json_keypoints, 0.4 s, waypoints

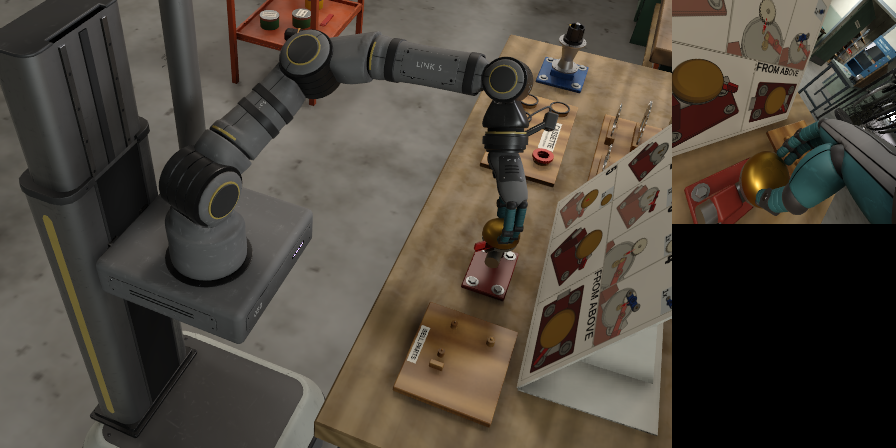R 519 127 109, 1 1 -100, 42 -91 -1, 41, tips 13 13 105, 17 66 106, 3 67 106. Base. Camera 561 -701 855, -26 67 -70, 92 40 4
{"arm": {"points": [518.2, 125.8, 229.3, 506.1, 154.7, 109.5, 531.8, 99.1, 109.1], "thumb": [13.3, 12.6, 104.6], "index": [17.2, 66.2, 105.5], "middle": [3.0, 66.7, 106.1]}, "base": [0.0, 0.0, 0.000]}

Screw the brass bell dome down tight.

{"arm": {"points": [519.1, 127.4, 241.5, 506.9, 153.4, 121.6, 530.3, 102.7, 121.3], "thumb": [13.8, 13.8, 104.5], "index": [17.0, 63.9, 105.7], "middle": [2.9, 62.6, 105.9]}, "base": [0.0, -0.4, 0.001]}
